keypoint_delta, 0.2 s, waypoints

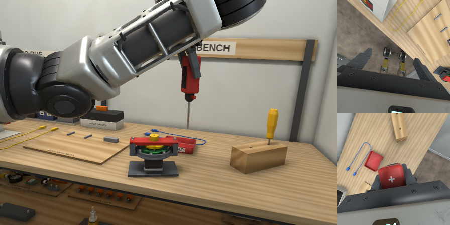R 70 22 642, 35 92 16, 43 0 -90, 42. L -585 38 687, 0 100 0, 97 0 25, 110. Base. Camera 1176, 1 22 98, 100 -5 0

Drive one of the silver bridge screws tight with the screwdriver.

R450494493503500490495500508 L500500500 B500500500
